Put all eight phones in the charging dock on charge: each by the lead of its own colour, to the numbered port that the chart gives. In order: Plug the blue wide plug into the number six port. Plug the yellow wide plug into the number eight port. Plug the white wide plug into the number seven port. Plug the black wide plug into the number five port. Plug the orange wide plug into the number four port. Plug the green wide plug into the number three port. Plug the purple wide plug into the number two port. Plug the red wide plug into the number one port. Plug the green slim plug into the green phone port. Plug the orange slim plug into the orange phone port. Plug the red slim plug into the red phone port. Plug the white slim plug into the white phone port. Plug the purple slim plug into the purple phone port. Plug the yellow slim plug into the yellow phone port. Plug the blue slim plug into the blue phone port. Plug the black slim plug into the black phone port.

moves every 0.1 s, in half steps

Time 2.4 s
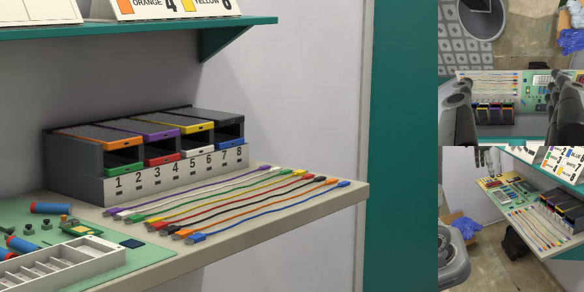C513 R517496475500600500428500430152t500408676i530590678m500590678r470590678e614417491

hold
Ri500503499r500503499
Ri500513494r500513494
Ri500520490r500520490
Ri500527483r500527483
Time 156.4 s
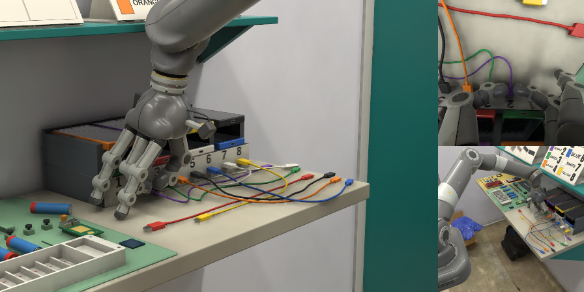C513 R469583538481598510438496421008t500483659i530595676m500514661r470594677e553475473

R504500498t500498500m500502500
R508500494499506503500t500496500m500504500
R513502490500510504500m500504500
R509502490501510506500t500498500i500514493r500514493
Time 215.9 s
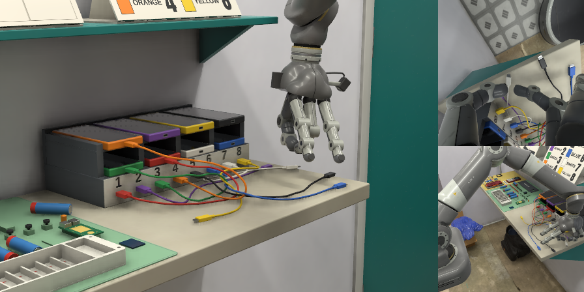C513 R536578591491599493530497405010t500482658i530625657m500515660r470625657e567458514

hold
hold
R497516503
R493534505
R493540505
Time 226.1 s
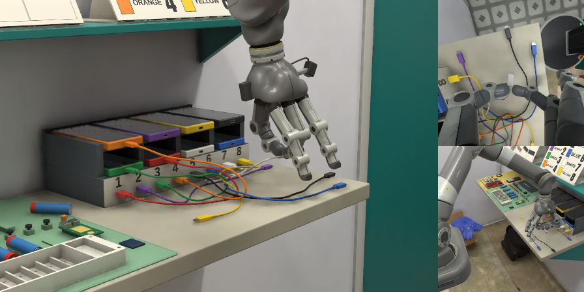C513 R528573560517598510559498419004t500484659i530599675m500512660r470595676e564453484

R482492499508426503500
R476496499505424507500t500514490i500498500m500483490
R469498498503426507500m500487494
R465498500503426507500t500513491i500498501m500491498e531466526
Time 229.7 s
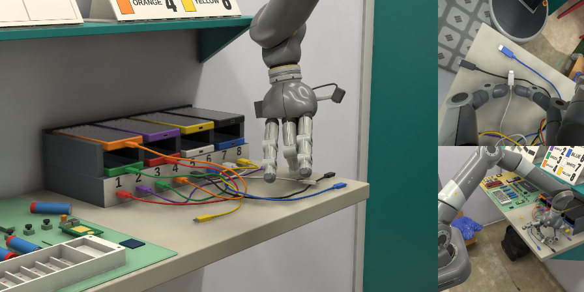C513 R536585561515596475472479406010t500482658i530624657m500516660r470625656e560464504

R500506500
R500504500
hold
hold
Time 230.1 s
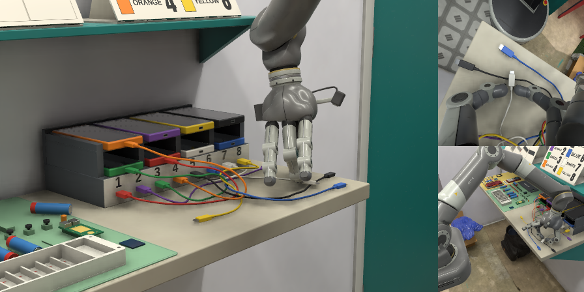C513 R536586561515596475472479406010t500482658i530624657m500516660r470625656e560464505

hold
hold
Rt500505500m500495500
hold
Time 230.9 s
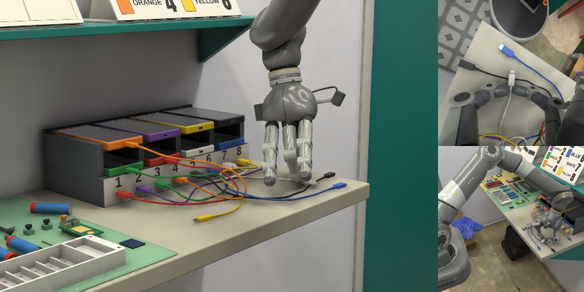C513 R536586561515596475472479406005t500485658i530624657m500513661r470625657e560464505

Ri500493506r500493506
Ri500492506r500492506
Rt500503499i500492506r500493505
Ri500492506r500493505
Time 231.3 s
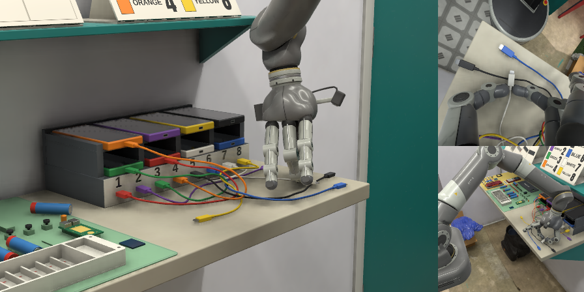C513 R536586561515596475472479406005t500484658i530615665m500513660r470616664e560464505

Ri500493505r500495504
R502496499t500505497i500495503m500492496r500496503
R502492499t500509495i500495503m500486492r500494504
R502488499t500512493i500494504m500481489r500492505
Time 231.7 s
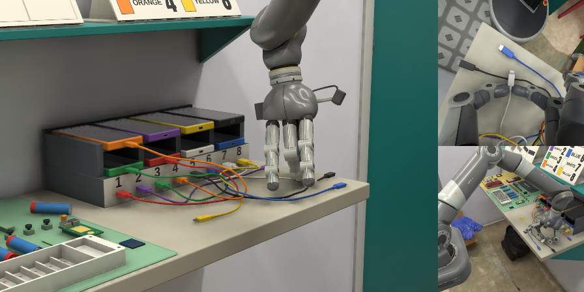C513 R536585561515596475472480406005t500485658i530607670m500513660r470610668e560463504

R503482497i500492504r500492505
R503482497i500493504r500492505
R503488497t500513492i500494503m500481488r500492504
R502494499i500495502
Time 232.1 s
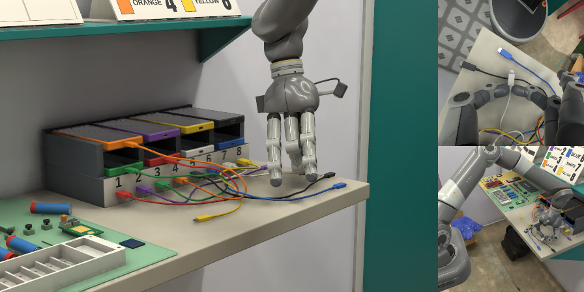C513 R537581560515596475472480406004t500485659i530599674m500512661r470600674e561461503

R500496500
Ri500497501r500497501
hold
hold
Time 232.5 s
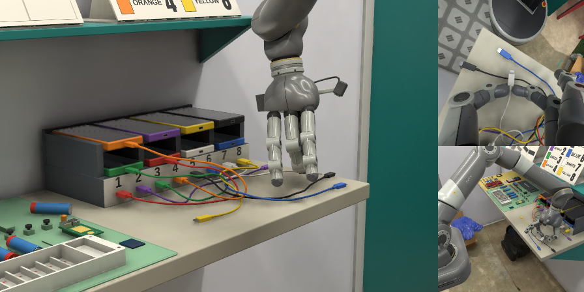C513 R537581560515596475472480406004t500485659i530595676m500512661r470595676e561461503

R498496501502486499500
R494492501504470500500
R491488499506458499500
R489484500509448501500
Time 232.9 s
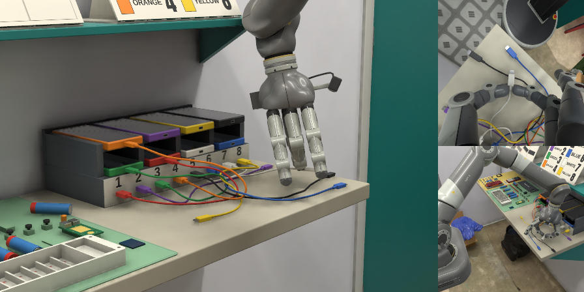C513 R535579561520596483497483402004t500485659i530595676m500512661r470595676e561461500

R487482501509442501500
R489482500509440501500
R487484501512440502500e507480460
R487486499512440502500
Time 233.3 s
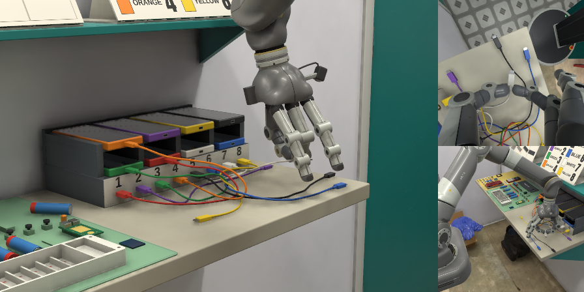C513 R532575562523597500542490410004t500485659i530595676m500512661r470595676e562457491

R484486498508440503500
R482488499509438505500
R478490499508436508500
R477492497506436508500
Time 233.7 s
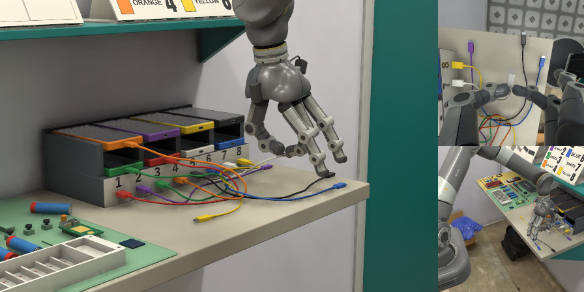C513 R528573562515598515580497441004t500485659i530595676m500512661r470595676e565452484

R476494499506436508500
R477494501508436508500
R476494499507434510500
R473494498505434511500e528468510
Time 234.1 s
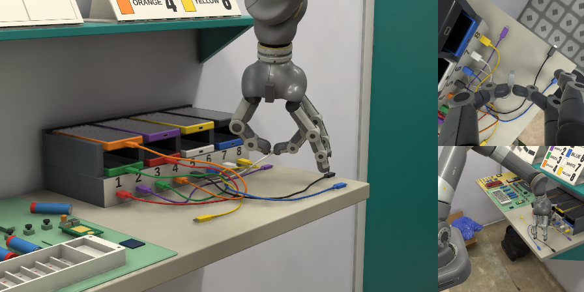C513 R522572562498597523599505488004t500485659i530595676m500512661r470595676e571445484

R469494498504436509500
R462496497502436510500
R456498495500436511500
R451500497498436510500
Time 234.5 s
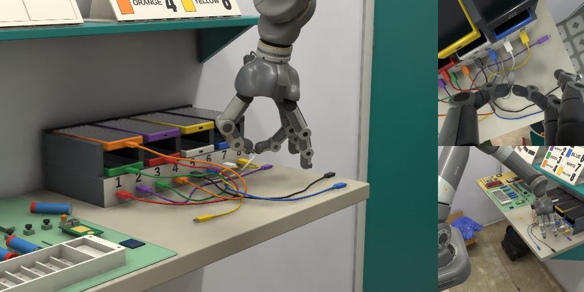C513 R512571561481596519592511537004t500485659i530595676m500512661r470595676e576439492

R439502500498440510500
R435506506498448510500
R444508511496468506500
R460508513497488503500
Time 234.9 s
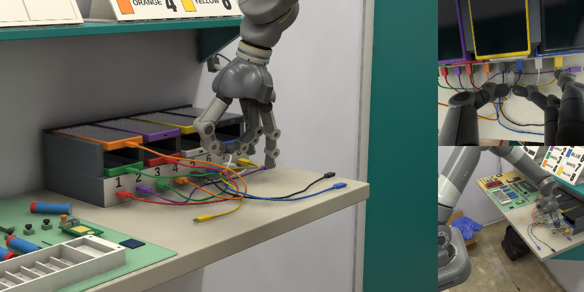C513 R499573562472596510575516564004t500485659i530595676m500512661r470595676e577442505

R477506508
hold
R500500500
hold
hold
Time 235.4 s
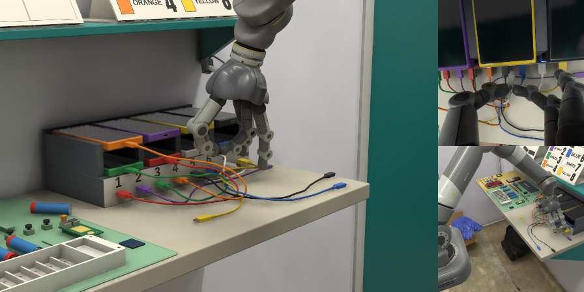C513 R497573563471595509575516564004t500485659i530595676m500512661r470595676e575444507

hold
R501500502
hold
R500500500500498500500
hold
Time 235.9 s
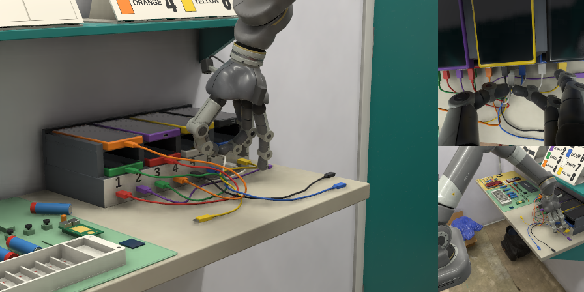C513 R497573563471595509575516564004t500485659i530595676m500512661r470595676e575444507

Rt500513491m500482489
hold
R494502502504502494500
R490502502509504490500
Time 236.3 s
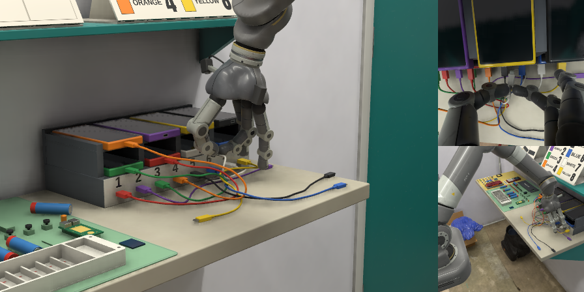C513 R497573563473596510575514564004t500485659i530595676m500512661r470595676e574445506

R487502501506502493500
R493500505
R495500509
R494500507
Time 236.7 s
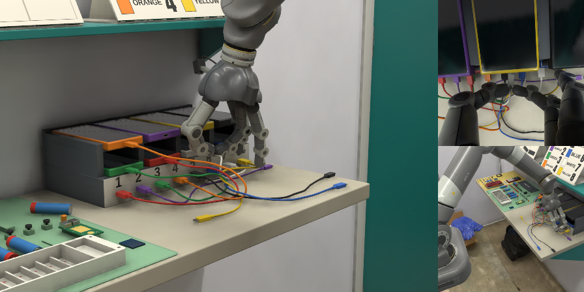C513 R495574564476596513576510564004t500485659i530595676m500512661r470595676e571447504

R493500505
R494498507t500513492m500480488
R492498508
R491498510
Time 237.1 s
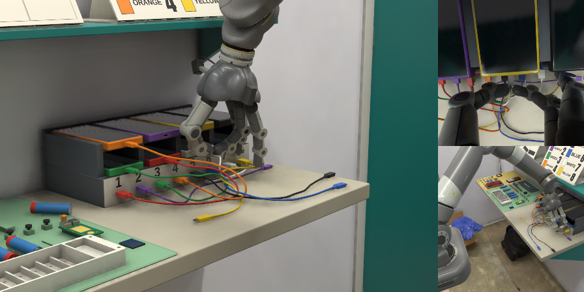C513 R495574565476596513576510564004t500485659i530595676m500512661r470595676e571448504

hold
hold
hold
R492500508
